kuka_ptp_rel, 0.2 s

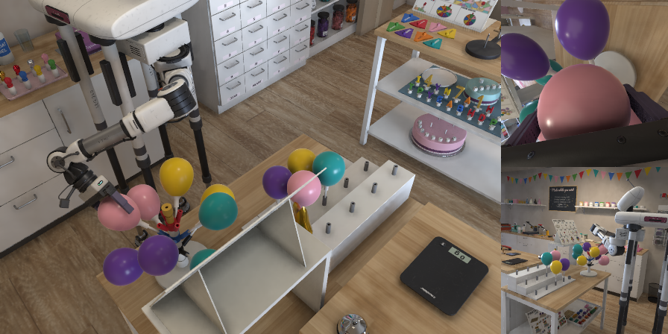R joints 34 113 105 96 99 106 132, 489 -491 1049, 68 15 -72, -69 -19 -70, 110. Torso joints 688. Base. Camera 1327 -839 2004, -48 53 -70, 77 63 -5

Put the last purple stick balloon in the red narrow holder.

PTP_REL {A1 -0.83, A2 0.97, A3 -1.11, A4 2.65, A5 -1.29, A6 0.90, A7 -1.63}
